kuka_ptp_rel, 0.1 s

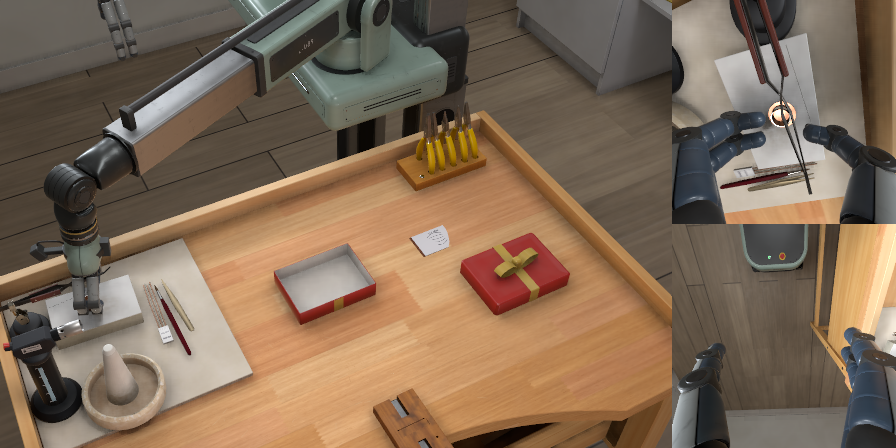R joints -27 115 114 0 -115 -63, 482 48 282, 0 0 -100, 0 100 0, 126, tips 0 -75 146, 12 74 147, -12 74 147. L joints 24 90 263 0 -85 45, 689 462 51, 7 3 -100, -34 -94 -6, 36, tips 0 28 129, 12 -26 131, -12 -26 131. Torso joints 679. Camera 733 1488 1191, -31 -62 -72, -89 45 -1

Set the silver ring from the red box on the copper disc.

L: PTP_REL {A1 0.67, A2 0.07, A3 -16.0, A4 0.05, A5 -0.07, A6 -0.67}
L: GRIP(38.4)
L: SET_thumb({thumb_x 0.0, thumb_y 2.1, thumb_z -0.1})
L: SET_index({index_x 0.0, index_y -1.7, index_z 0.0})
L: SET_middle({middle_x 0.0, middle_y -2.6, middle_z 0.0})
